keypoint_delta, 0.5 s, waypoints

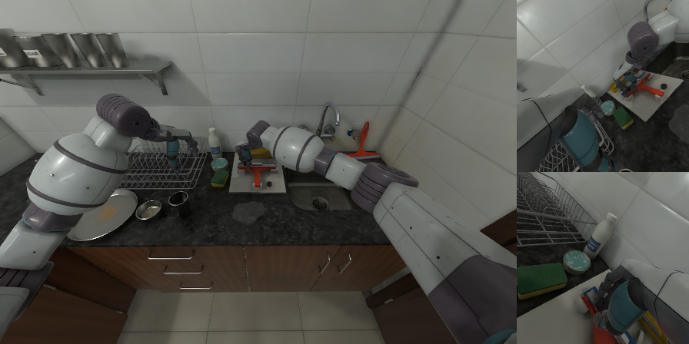R -63 572 707, 2 100 0, -46 1 89, 28, tips 21 35 153, 34 84 155, 9 83 154. L -274 400 508, 0 100 0, -26 0 -97, 86, tips 21 -5 153, 30 -111 155, 6 -112 154. Base. Head 0 42. Camera 644, 0 67 74, 100 0 0

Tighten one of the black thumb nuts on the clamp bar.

R502500502511500521481499479t501503500i499496500m500496501 L499500500499500496501500505t500500500i500500500m500500500 B500500500
